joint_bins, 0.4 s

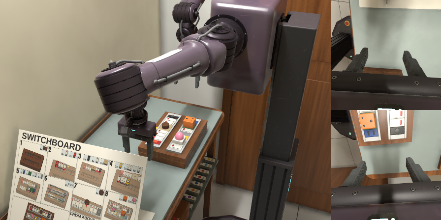R joints 103 49 -117 138 -72 -8 86, 297 -167 227, 0 0 -100, 100 2 0, 80. L joints 97 71 -123 134 -69 -17 -120, 294 260 180, 0 0 -100, 100 2 0, 70. Torso joints 844. Base. Camera -170 1081 935, 35 -77 -53, -91 -40 -1

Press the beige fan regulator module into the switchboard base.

137 150 128 137 121 134 117 185 128 128 128 127 128 128 127 162 128 128 128 128
